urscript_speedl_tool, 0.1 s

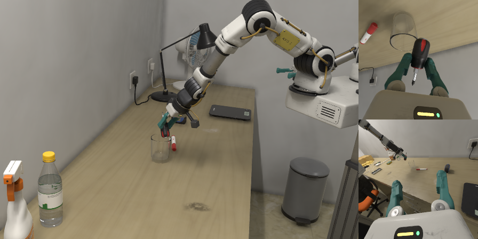R 514 390 1744, -93 7 -37, -37 -2 93, 72. L -10 525 1336, -49 84 23, -71 -23 -67, 26. Camera 691, 3 35 94, 100 -8 0

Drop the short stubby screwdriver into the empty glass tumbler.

speedl(in_tool([0.002, -0.004, -0.001, 0.00, 0.00, 0.00]), a=5) # right
rq_move(0) # right
speedl(in_tool([-0.063, -0.048, 0.034, -0.06, -0.25, -0.66]), a=5) # left
rq_move(255) # left
